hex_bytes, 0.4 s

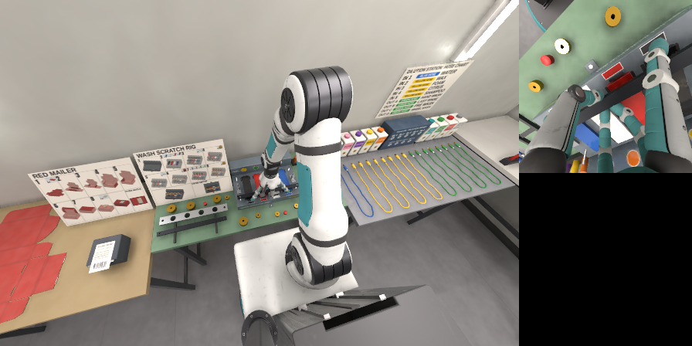R 51 792 454, 1 100 0, -24 0 97, 16, tips 0 -18 146, 96 -31 143, 9 12 145, -10 12 146, -95 -31 143. Base. Head -14 54. Camera 872, 0 81 58, 100 0 0

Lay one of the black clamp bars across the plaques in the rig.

8027FB822800800800FE680080C7F380080080080C7FF802800800800800800800800800800800800
